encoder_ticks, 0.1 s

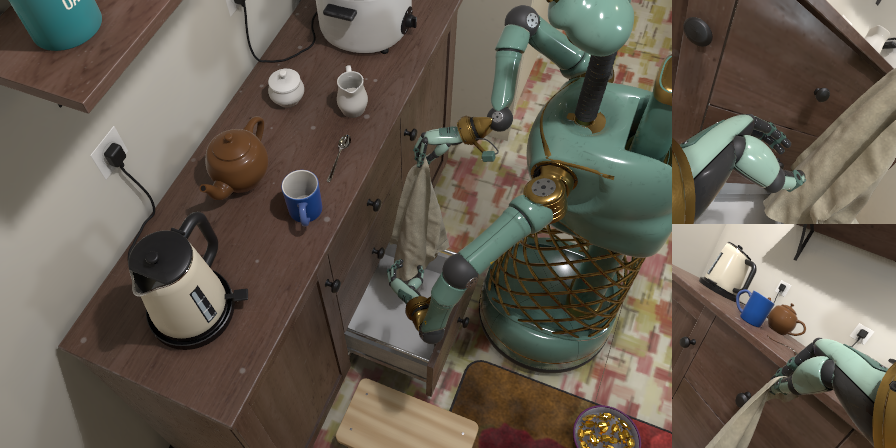R joints 134 -7 71 115 49 64 -45, 362 146 809, 36 38 -85, 87 20 46, 0, tips 12 34 106, 17 41 105, 2 39 106. L joints 75 59 12 69 -107 81 93, 335 287 576, 11 -95 -30, -99 -12 0, 35, tips 13 -16 104, 18 -63 105, 3 -63 105. Torso joints 433. Camera 16 1059 2068, 30 -46 -84, -90 -42 -10
3571,1970,2861,3353,2607,2780,1538,0,12,34,106,17,41,105,2,39,106,2905,2722,2187,2830,825,2965,3101,35,13,-16,104,18,-63,105,3,-63,105,433

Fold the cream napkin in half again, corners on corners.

3590,1997,2862,3391,2532,2802,1579,0,14,49,101,16,32,101,4,34,104,2750,2667,2255,2747,909,2995,3076,35,13,-15,104,18,-63,105,3,-64,105,433
